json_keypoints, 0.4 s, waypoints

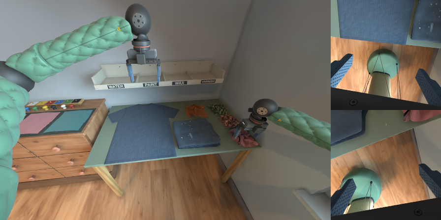R 573 -473 978, 0 1 -100, 0 -100 -1, 110. L 634 88 1305, 0 1 -100, 0 -100 -1, 110. Base. Head 1 37. Camera 147 -13 1502, 79 2 -61, 1 -100 -1
{"right": {"points": [573.5, -474.5, 1098.0, 573.3, -408.5, 978.5, 573.3, -538.5, 977.5]}, "left": {"points": [634.0, 86.4, 1424.9, 634.0, 22.5, 1304.3, 633.9, 152.5, 1305.5]}, "base": [0.0, 0.0, 0.000], "head": [0.015, 0.652]}

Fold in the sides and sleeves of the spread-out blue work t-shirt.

{"right": {"points": [575.1, -460.8, 1102.5, 574.9, -395.7, 982.6, 574.9, -525.7, 982.5]}, "left": {"points": [636.5, 104.2, 1422.3, 636.5, 39.3, 1302.2, 636.4, 169.3, 1302.4]}, "base": [6.5, 77.9, 0.094]}
